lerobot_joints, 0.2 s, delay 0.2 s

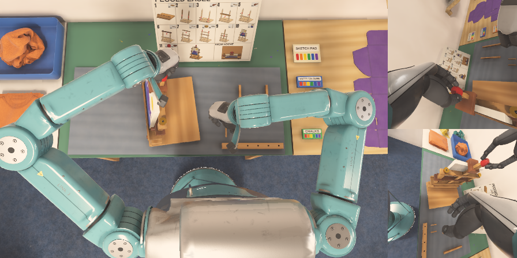R joints 95 19 -68 118 88 -99 50, 325 -20 380, -23 -26 -94, 63 70 -35, 32, tips 15 24 124, 24 71 125, 6 71 125. L joints 125 45 -98 108 97 -73 24, 462 161 440, -3 19 -98, -78 61 14, 18, tips 15 -29 124, 24 -61 125, 7 -62 125. Torso joints 387. Base. Camera 178 80 1154, 18 -1 -98, -1 -100 0
{"right_j1.pos": 94.9, "right_j2.pos": 19.1, "right_j3.pos": -67.9, "right_j4.pos": 118.3, "right_j5.pos": 88.2, "right_j6.pos": -98.8, "right_j7.pos": 50.2, "right_grip.pos": 34, "right_thumb_x.pos": 14.7, "right_thumb_y.pos": 23.5, "right_thumb_z.pos": 124.1, "right_index_x.pos": 23.7, "right_index_y.pos": 70.6, "right_index_z.pos": 125.3, "right_middle_x.pos": 6.2, "right_middle_y.pos": 70.8, "right_middle_z.pos": 125.3, "left_j1.pos": 125.0, "left_j2.pos": 44.9, "left_j3.pos": -98.1, "left_j4.pos": 108.0, "left_j5.pos": 96.8, "left_j6.pos": -73.1, "left_j7.pos": 24.0, "left_grip.pos": 18, "left_thumb_x.pos": 14.9, "left_thumb_y.pos": -29.1, "left_thumb_z.pos": 124.3, "left_index_x.pos": 24.5, "left_index_y.pos": -61.3, "left_index_z.pos": 125.5, "left_middle_x.pos": 6.7, "left_middle_y.pos": -62.2, "left_middle_z.pos": 125.4, "t1.pos": 387.4, "forward.pos": 0.0, "left.pos": 0.0, "turn_left.pos": 0.0}

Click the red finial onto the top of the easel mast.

{"right_j1.pos": 94.9, "right_j2.pos": 19.1, "right_j3.pos": -68.0, "right_j4.pos": 118.3, "right_j5.pos": 88.1, "right_j6.pos": -98.8, "right_j7.pos": 50.2, "right_grip.pos": 34, "right_thumb_x.pos": 14.6, "right_thumb_y.pos": 23.6, "right_thumb_z.pos": 124.1, "right_index_x.pos": 23.9, "right_index_y.pos": 71.2, "right_index_z.pos": 125.3, "right_middle_x.pos": 6.1, "right_middle_y.pos": 70.5, "right_middle_z.pos": 125.3, "left_j1.pos": 124.7, "left_j2.pos": 45.2, "left_j3.pos": -98.2, "left_j4.pos": 108.3, "left_j5.pos": 96.4, "left_j6.pos": -72.8, "left_j7.pos": 24.0, "left_grip.pos": 21, "left_thumb_x.pos": 15.2, "left_thumb_y.pos": -27.2, "left_thumb_z.pos": 124.4, "left_index_x.pos": 24.6, "left_index_y.pos": -62.8, "left_index_z.pos": 125.7, "left_middle_x.pos": 6.7, "left_middle_y.pos": -63.9, "left_middle_z.pos": 125.5, "t1.pos": 387.4, "forward.pos": 0.0, "left.pos": -0.2, "turn_left.pos": 0.0}
